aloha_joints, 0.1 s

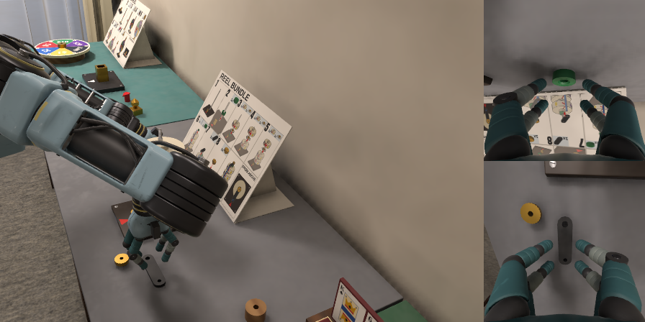R joints 54 58 -103 122 47 -66 89, 291 -198 55, 0 0 -100, 97 -23 0, 32, tips 19 -24 131, 19 24 131, -19 24 131, -19 -24 131. L joints 47 35 -87 74 27 -22 -47, 574 125 31, 59 -34 -73, 50 87 0, 51, tips 18 34 131, 19 -34 131, -19 -34 131, -19 33 131. Torso joints 881. Base. Camera -70 -842 768, 59 61 -53, 74 -67 5
[0.820, 0.608, -1.524, 1.291, 0.470, -0.378, -0.819, 0.46, 0.018, 0.034, 0.131, 0.019, -0.034, 0.131, -0.019, -0.034, 0.131, -0.019, 0.033, 0.131, 0.938, 1.019, -1.796, 2.136, 0.825, -1.160, 1.548, 0.28, 0.019, -0.024, 0.131, 0.019, 0.024, 0.131, -0.019, 0.024, 0.131, -0.019, -0.024, 0.131, 0.881, 0.000, 0.000, 0.000]

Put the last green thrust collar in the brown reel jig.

[0.811, 0.597, -1.522, 1.271, 0.462, -0.369, -0.817, 0.46, 0.018, 0.034, 0.131, 0.019, -0.034, 0.131, -0.019, -0.034, 0.131, -0.019, 0.034, 0.131, 0.938, 1.019, -1.796, 2.136, 0.825, -1.160, 1.548, 0.28, 0.019, -0.024, 0.131, 0.019, 0.025, 0.130, -0.019, 0.024, 0.131, -0.019, -0.024, 0.131, 0.881, 0.000, 0.000, 0.000]
